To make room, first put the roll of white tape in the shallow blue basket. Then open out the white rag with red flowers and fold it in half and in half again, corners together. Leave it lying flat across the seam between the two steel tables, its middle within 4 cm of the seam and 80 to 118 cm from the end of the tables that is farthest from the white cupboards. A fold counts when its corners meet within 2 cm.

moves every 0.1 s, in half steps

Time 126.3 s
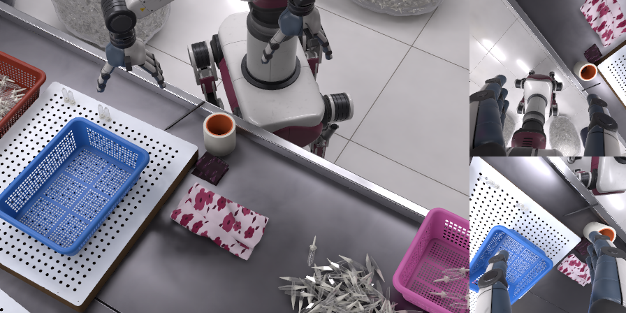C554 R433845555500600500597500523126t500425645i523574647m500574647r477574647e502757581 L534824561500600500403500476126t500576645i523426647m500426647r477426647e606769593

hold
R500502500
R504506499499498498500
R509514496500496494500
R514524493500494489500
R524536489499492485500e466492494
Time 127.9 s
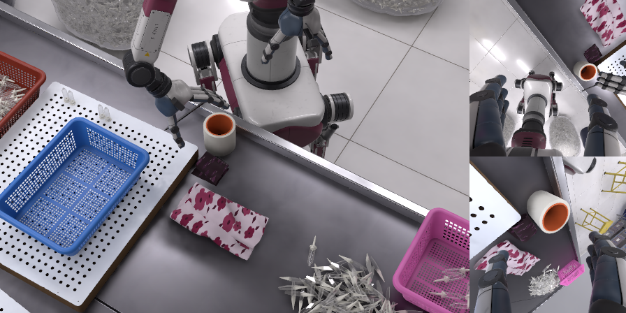C554 R479869542561579495567452557126t500425645i523574647m500574647r477574647e467754576 L533824561500600500403500476126t500576645i523426647m500426647r477426647e606770593

R639494484481478471500e435512497
R640488492481476477500e447512496
R642478496480476482500e452512497
R637468496479482484500e453518494
R624472490479494491500e449526489
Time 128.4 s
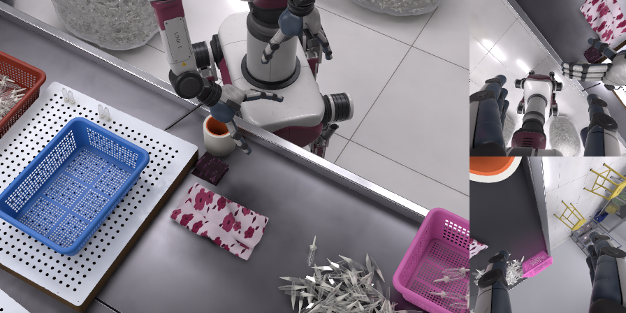C554 R516864539576564497544452576126t500425645i523574647m500574647r477574647e454757575 L534824561500600500403500476126t500576645i523426647m500426647r477426647e606769593

R596490483485510499500e444540481
R562510477495524508500e442546477
R531518475501530515500e442552477
R511520483505532519500
R495516491510534522500e443554485
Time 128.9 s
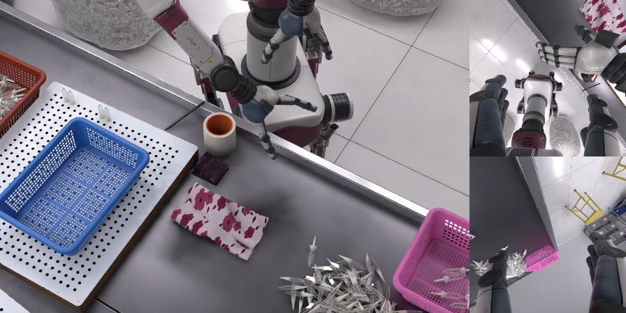C554 R531866534568570480561460569126t500425645i523574647m500574647r477574647e441768570 L534824561500600500403500476126t500576645i523426647m500426647r477426647e606769593

R483512500514532525500e446554488
R472506506514528525500e446554493
R463500514516524526500e452550497
R454498519519522527500e457546499
R448494522519520527500e460542502
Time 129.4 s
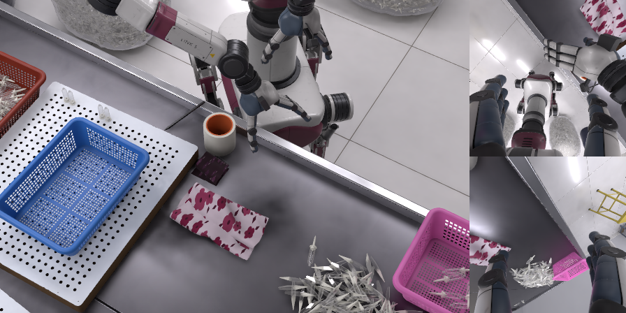C554 R524867535547585476582468548126t500425645i523574647m500574647r477574647e428782569 L533824561500600500403500476126t500576645i523426647m500426647r477426647e606769593

R441488526517518528500e462542506
R437486532516516526500e460542508
R437482532518512525500e467534510
R437482530518510525500e473534508
R438480529515508524500e472528511
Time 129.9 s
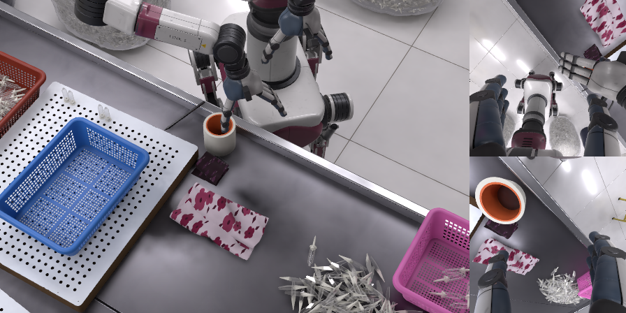C554 R506863544522597487594483530126t500425645i523574647m500574647r477574647e418792571 L533824561500600500403500476126t500576645i523426647m500426647r477426647e606769593

R439484531515506522500e476524511
R445482525513506518500e479520512
R450482525511504517500e483516511
R457484522510504515500e489514506
R465488515509502514500e491514504
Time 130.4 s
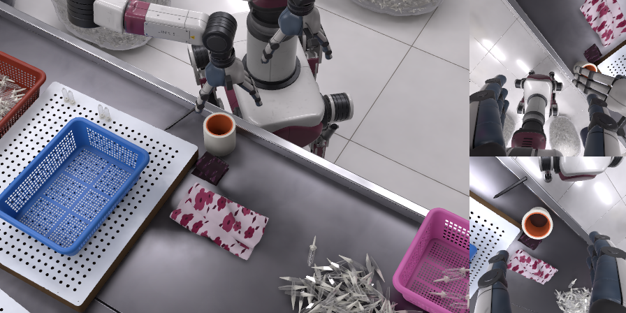C554 R492859551507600496597495525126t500425645i523574647m500574647r477574647e411797575 L533824561500600500403500476126t500576645i523426647m500426647r477426647e606769593

R473490512506502511500e494512502
R480492510505502507500
R489496506
R498500501501500502500
hold
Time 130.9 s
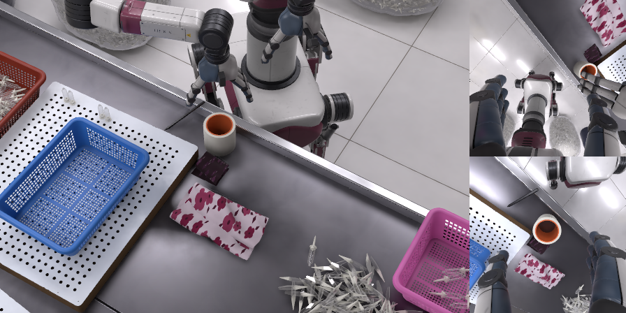C554 R487857554500600500597500523126t500425645i523574647m500574647r477574647e410799576 L533824561500600500403500476126t500576645i523426647m500426647r477426647e606770593

hold
hold
R500544500t500505500i500495500m500495500r500495500
R500588500t500510500
R498610501t500504500i500496500m500496500r500496500
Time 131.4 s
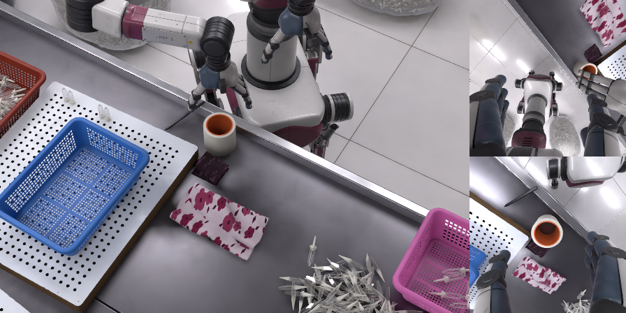C554 R487865553500600500597500523123t500429646i523570647m500570647r477570647e410802574 L534824561500600500403500476126t500576645i523426647m500426647r477426647e606770593

R498604501t500503500i500496500m500496500r500496500e502542489
R500588500t500501500i500496500m500496500r500496500e503538490
R500572500t500503500i500496500m500496500r500496500e505530492
R500566500t500501500i500501500m500501500r500501500
R500560500t500505501i500498500m500498500r500498500
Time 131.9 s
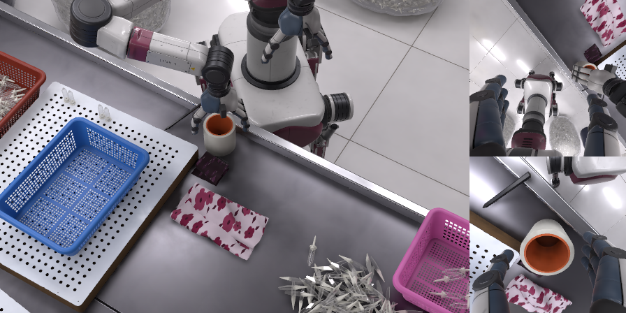C554 R487888554500600500597500523114t500433646i523565647m500565647r477565647e412810571 L533824561500600500403500476126t500576645i523426647m500426647r477426647e606769593

R500536500t500501499i500499499m500499499r500499499
Rt500505501i500497500m500497500r500497500
Rt500499499i500500499m500500499r500500499
R500500500t500502499i500496500m500496500r500496500
Rt500509499i500488500m500488500r500488500
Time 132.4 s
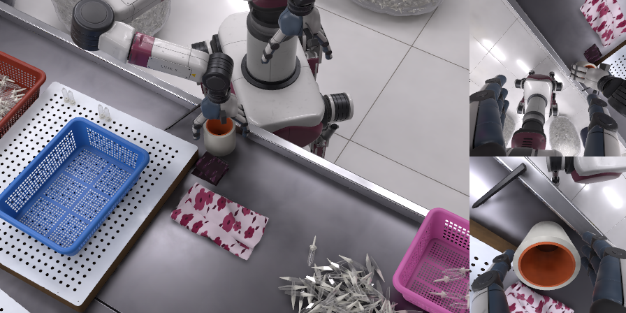C554 R487893554500600500597500523109t500436645i523562646m500562646r477562646e412812571 L533824561500600500403500476126t500576645i523426647m500426647r477426647e606769593

Rt500510499i500488500m500488500r500488500
R500500500t500509500i500488500m500488500r500488500
Rt500506500i500495500m500495500r500495500
Rt500506500i500495500m500495500r500495500
Rt500507500
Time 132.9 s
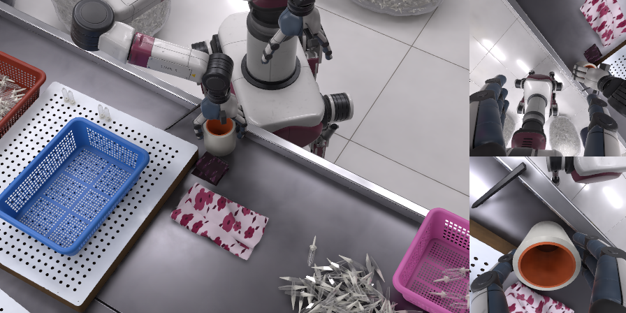C554 R487893553500600500597500523084t500447645i523548647m500549647r477548647e412812571 L533824561500600500403500476126t500576645i523426647m500426647r477426647e606769593

Rt500499500i500497500m500497500r500497500
Rt500510501i500492500m500491500r500492500
Rt500521499i500487499m500485499r500487499
Rt500523498i500488499r500488499
Rt500520498i500488499m500483499r500489499
Rt500515499i500491500m500486500r500492500
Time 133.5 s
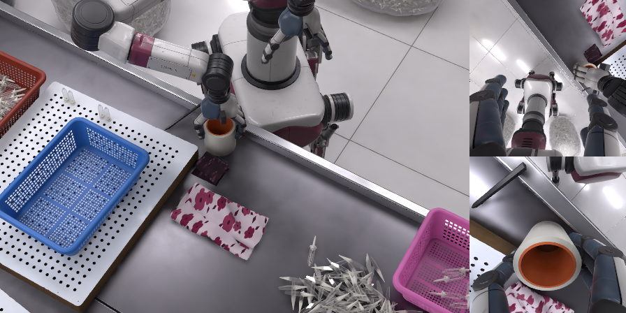C554 R487893554500600500597500523079t500450645i523541647m500547647r477541647e412812571 L533824561500600500403500476126t500576645i523426647m500426647r477426647e606769593

Rt500510500i500494500m500488500r500494500
Rt500507500i500496500m500490500r500496500
Rt500505500i500497500m500491500r500498500
R500476500t500503500i500499500m500493500r500499500
R500432500t500503500
R500400500t500502500m500494500e490466514
R500388500r500499500e490466514
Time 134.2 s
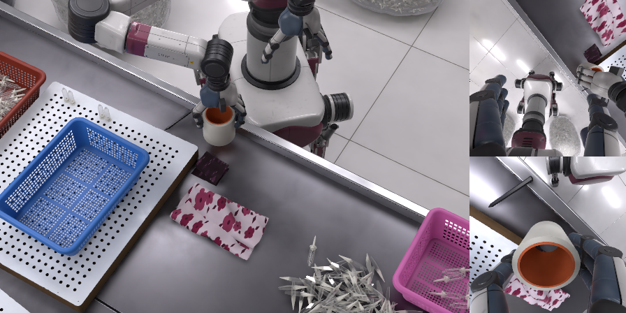C554 R487878554500600500597500523081t500448645i523541647m500546647r477541647e411808573 L533824561500600500403500476126t500576645i523426647m500426647r477426647e606769593

R495394498t500502500r500501500
R486402492i500499500m500495500
R474418488t500502500i500499500
R460436479i500501500r500499500
R442456471
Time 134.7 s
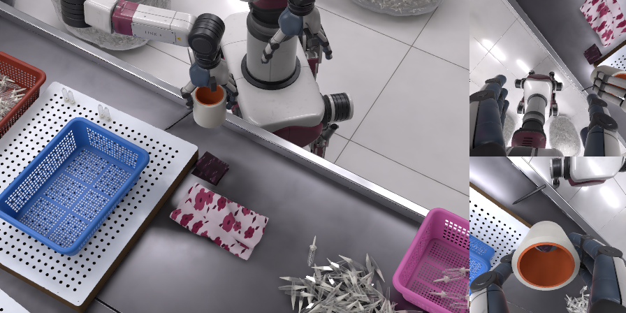C554 R480857550501600500597500524081t500447645i523542647m500546647r477542647e407801579 L534824561500600500403500476126t500576645i523426647m500426647r477426647e606770593

R426472462
R415484457i500499500
R407494452
R404500450
R402500449
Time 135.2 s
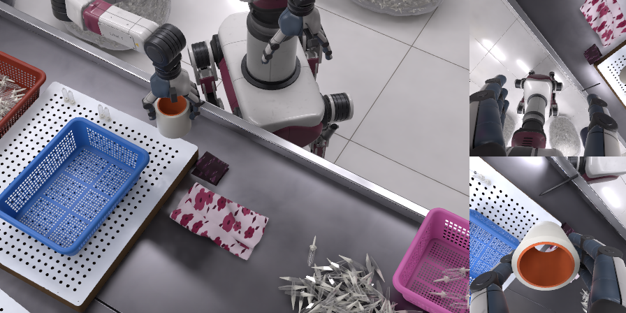C554 R459854540501600500597499524081t500447645i523542647m500546647r477541647e398807590 L533824561500600500403500476126t500576645i523426647m500426647r477426647e606770592

R402500449
R402500449
R402500449
R402500449
R402500449
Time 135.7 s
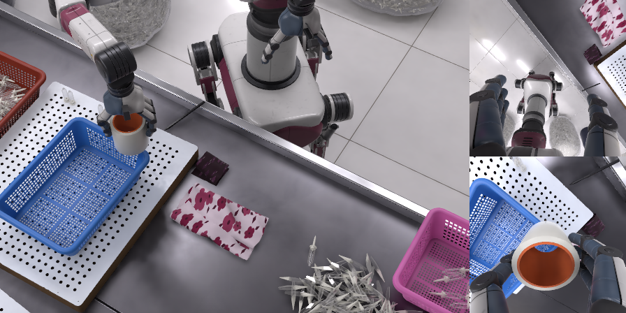C554 R431854525501600501597499524081t500447645i523541647m500546647r477541647e395810595 L533824561500600500403500476126t500576645i523426647m500426647r477426647e606770593

R402500449
R404502450
R410506455
R423520459
R436538466
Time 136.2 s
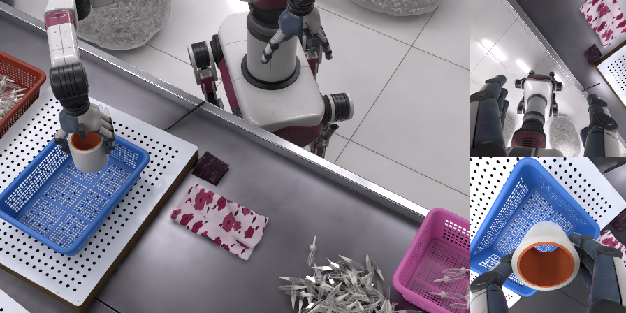C554 R410856515501600501597498523081t500447645i523541647m500546647r477541647e396809592 L533824561500600500403500476126t500576645i523426647m500426647r477426647e606770593

R457560476e506516487
R475586486
R492592495
R499580498
R502562499
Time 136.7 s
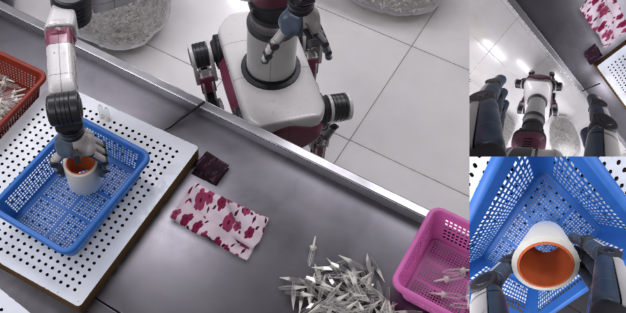C554 R403877511500600500597500523081t500447645i523541647m500546647r477541647e397813590 L533825561500600500403500476126t500576645i523426647m500426647r477426647e606769593

R500548500
R500530500
R502512499
hold
R501500502
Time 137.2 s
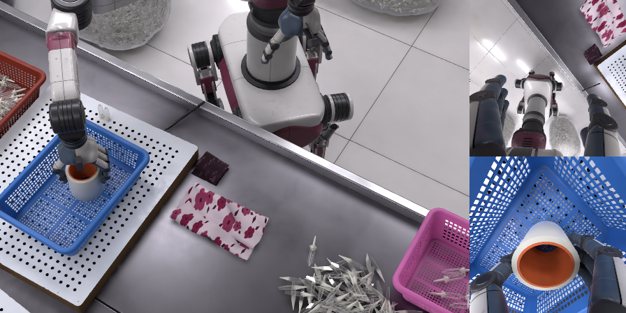C554 R404882511500600500597500523081t500447645i523541647m500546647r477541647e397815590 L533824561500600500403500476126t500576645i523426647m500426647r477426647e606769593

hold
Rt500501500m500497500
R500500500m500499500
Rt500499500i500501500m500501500r500501500
Rt500498500i500503500m500502500r500503500
Rt500496500i500504500m500504500r500504500
Rt500495500i500505500m500505500r500505500
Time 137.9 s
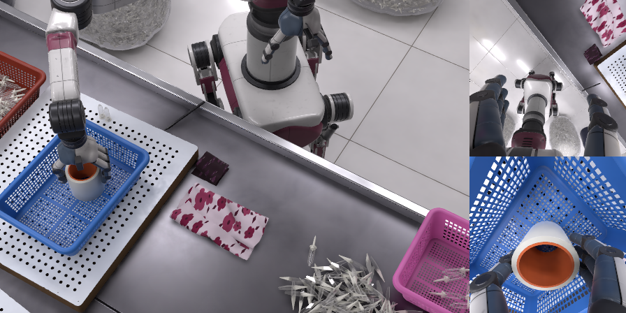C554 R403883511500600500597500523087t500444645i523544647m500549647r477544647e397815590 L533824561500600500403500476126t500576645i523426647m500426647r477426647e606769593

Rt500490500i500515500m500512500r500515500
Rt500491500i500517500m500512500r500517500
Rt500494500
Rt500498500
hold
hold
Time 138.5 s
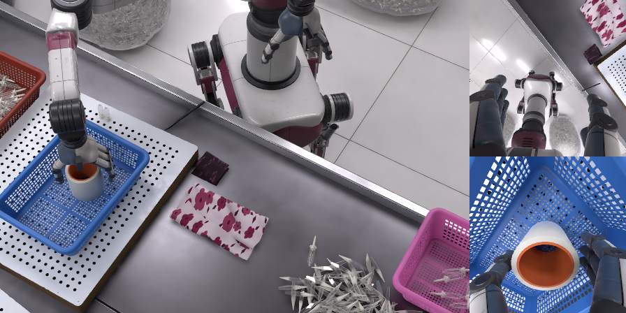C554 R403883511500600500597500523107t500437645i523561647m500561647r477561647e397815590 L533824561500600500403500476126t500576645i523426647m500426647r477426647e606769593

Rm500501500
hold
R500492500
R500456500
R500418500
R504398499
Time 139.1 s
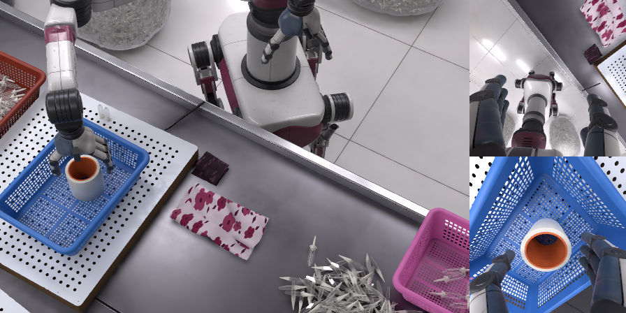C554 R403871512500600500597500523108t500436645i523561647m500562647r477561647e396813591 L533824561500600500403500476126t500576645i523426647m500426647r477426647e606769593

R510404498
R523430498502510499500
R533458498504520499500
R546480498506528498500
R554494497506534498500
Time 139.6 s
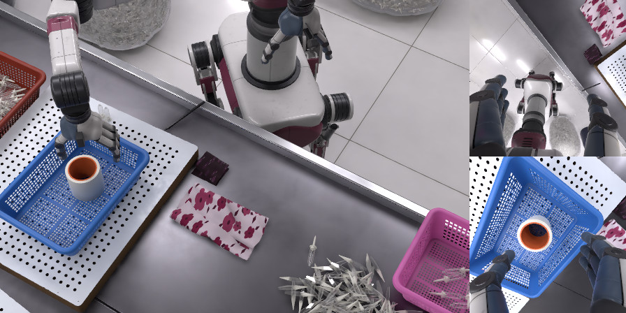C554 R412858511502600502600498508108t500436645i523562647m500562647r477561647e398808589 L533824561500600500403500476126t500576645i523426647m500426647r477426647e606769593

R559504497503536497500
R563508498503536497500e510500486 L500504496498502501500
R563508498505536496500e513500482 L500524470489510500500
R564508495505536496500e514500480 L502546442481520501500
R564508495502534495500 L500556427475526501500
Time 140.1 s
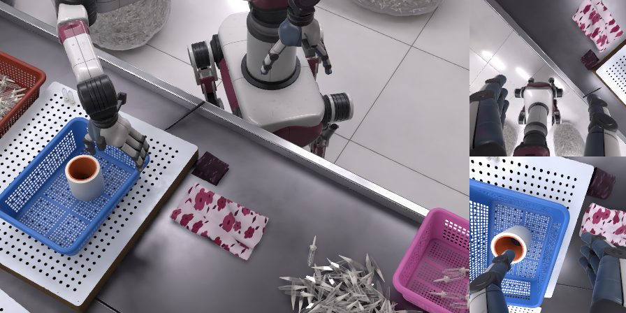C554 R428860510505600504597496475108t500436645i523562647m500562647r477561647e402807584 L533831553499600491401498486126t500576645i523426647m500426647r477426647e606772591

R563510498503534497500 L502560425473528502500
R563506498505536496500 L500558425472528500500
R561508498505536496500 L502558426472526500500
R563510498504536494500 L502560425473528502500
R563510498502536495500 L502560425473528502500
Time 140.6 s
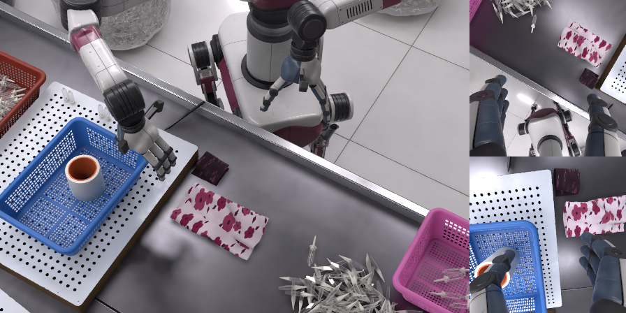C554 R445862509510599505583495445108t500436645i523562647m500562647r477561647e405806579 L534846532494595469401497512126t500576645i523426647m500426647r477426647e608781586

R563508498503536497500 L502560425472526500500
R563508498503534497500 L502558425470526500500
R563508498505534496500e518502480 L502560425471528502500
R559508497505534496500 L503556428473526502500
R538506499501522497500 L502536454484516502500
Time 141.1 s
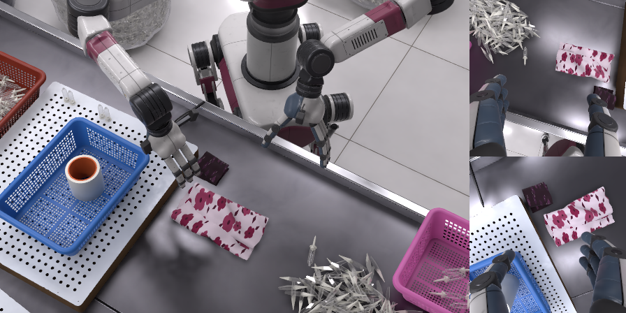C554 R461864509513599505563496422108t500436645i523562647m500562647r477561647e410805573 L534861513484586451406502534126t500576645i523426647m500426647r477426647e609792582

hold
R501498502499500498500
hold
hold
hold
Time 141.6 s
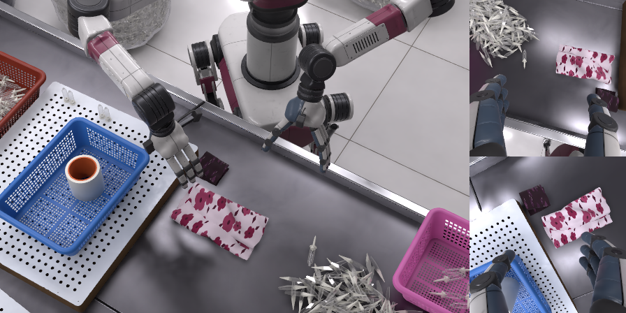C554 R462864509514599505562495421108t500436645i523562647m500562647r477561647e411805573 L534861512483585450406502535126t500576645i523426647m500426647r477426647e610794581

hold
R498496501 L500496500497500499500
Re497508499 Le503502497
R500498500e495516498 L498498501e508508493
Re492524495 L500500500e510512488
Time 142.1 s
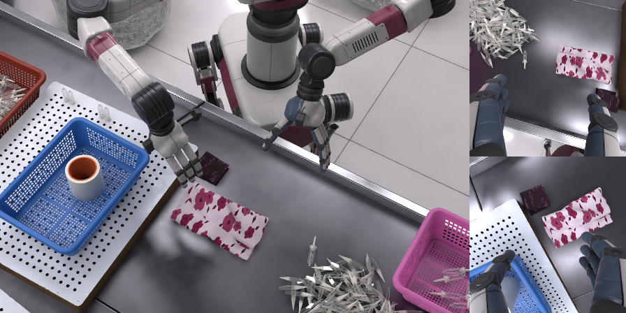C554 R462864509514599505562495422108t500436645i523562647m500562647r477561647e410807573 L534861512483585449406502535126t500576645i523426647m500426647r477426647e611794581

R499496498e492528495 Le512512487
Re491534493 L500494500e513516484
R500494500e491536493 Le513520482
R500498500500500500500e492542490 Le514524480
R502498499e493542488 Le514524480
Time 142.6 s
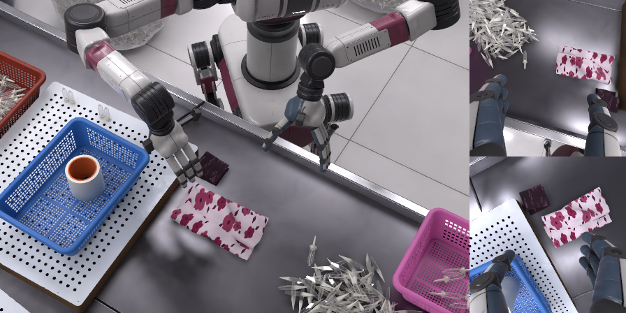C554 R462864509514599504562494422108t500436645i523562647m500562647r477561647e408816571 L534861512483584449406502535126t500576645i523426647m500426647r477426647e614799576

Re495542487 Le514524480
Re496542484 L498498501e512524481
R500500500e496542484 L500500500e511526479
Re498542484 L500502500e511528479
R500502500e500538483 Le508526482
